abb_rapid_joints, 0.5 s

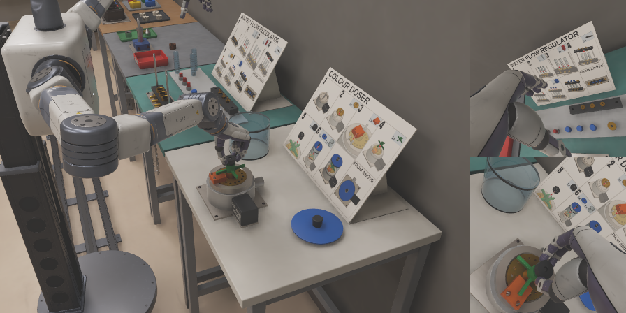R joints 114 74 -122 123 75 -45 28, 485 -265 135, -2 1 -100, 89 46 -1, 21, tips 15 28 124, 24 65 125, 6 64 125, -10 42 56, -22 42 51. L joints 127 57 -92 116 83 -106 83, 479 277 384, 0 0 -100, -86 -52 0, 96, tips 15 12 123, 21 -106 124, 4 -106 125, -13 -107 122, -28 -104 102. Torso joints 715. Base. Camera 289 -1259 809, 17 82 -55, 98 -21 0
T_ROB_R: MoveAbsJ [114.1,74.0,-121.8,123.4,75.2,-45.5,27.7], vmax, fine, tool0;
T_ROB_R: g_MoveTo 21.4;
T_ROB_R: Set_thumb [15.1,28.1,123.8];
T_ROB_R: Set_index [23.7,64.9,125.2];
T_ROB_R: Set_middle [6.3,64.1,124.7];
T_ROB_R: Set_ring [-10.3,42.0,56.2];
T_ROB_R: Set_little [-21.9,41.9,50.8];
T_ROB_L: MoveAbsJ [127.2,57.1,-91.8,116.0,83.4,-106.1,83.2], vmax, fine, tool0;
T_ROB_L: g_MoveTo 96.0;
T_ROB_L: Set_thumb [15.1,12.0,123.1];
T_ROB_L: Set_index [21.1,-105.7,124.2];
T_ROB_L: Set_middle [4.0,-106.2,125.3];
T_ROB_L: Set_ring [-12.5,-106.9,121.6];
T_ROB_L: Set_little [-28.1,-104.4,102.2];
Set_torso [714.8];
Set_base [0.0,0.0,0.0];

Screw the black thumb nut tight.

T_ROB_R: MoveAbsJ [105.9,61.7,-113.3,130.2,52.4,-81.6,99.8], vmax, fine, tool0;
T_ROB_R: g_MoveTo 6.4;
T_ROB_R: Set_thumb [17.4,43.3,119.4];
T_ROB_R: Set_index [22.4,57.4,123.4];
T_ROB_R: Set_middle [6.0,56.9,121.9];
T_ROB_R: Set_ring [-10.6,42.2,56.1];
T_ROB_R: Set_little [-21.4,41.7,51.0];
Set_base [0.0,0.2,0.0];
